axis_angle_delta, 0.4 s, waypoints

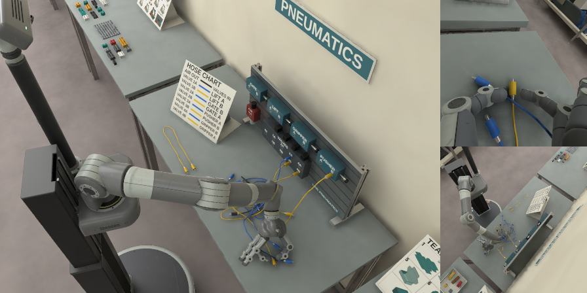R 629 -235 12, -15 -71 -69, -99 7 14, 22, tips 0 -24 157, 30 125 157, 0 22 160, -30 123 158. Base. Camera 299 -835 1515, 14 63 -76, 97 -24 -2

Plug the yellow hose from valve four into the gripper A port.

position: 0.0 0.0 -0.5; rotation: 0.33 -0.63 0.70 0.3; gripper: 1.4; thumb: 0.0 0.5 0.0; index: 0.0 0.0 0.0; middle: 0.0 -0.5 0.0; ring: 0.0 0.1 -0.1
base: 0.0 0.0 0.0
